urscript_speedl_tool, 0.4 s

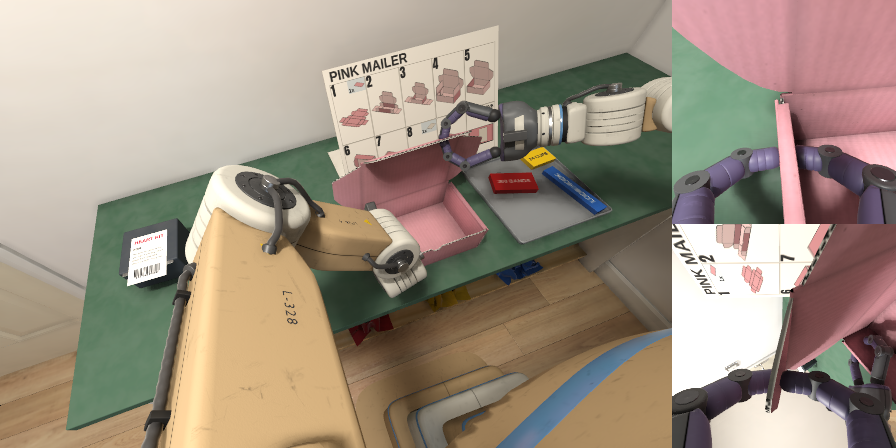R 158 385 430, -89 36 27, 17 83 -53, 0, tips 0 -11 130, 0 4 131. L 17 583 377, -19 65 73, 96 -1 26, 5, tips 0 13 130, 0 -9 130. Base. Camera 610, -6 83 56, 100 7 0

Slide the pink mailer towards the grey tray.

speedl(in_tool([0.011, 0.045, 0.008, 0.92, 0.02, -1.09]), a=5) # right
rq_move(255) # right
set_thumb([0.000, 0.000, 0.000]) # right
set_index([0.000, 0.000, 0.000]) # right
speedl(in_tool([0.000, 0.000, 0.000, 0.00, 0.00, 0.00]), a=5) # left
rq_move(255) # left
set_thumb([0.000, 0.000, 0.000]) # left
set_index([0.000, 0.000, 0.000]) # left
set_base([0.000, 0.000, 0.000])
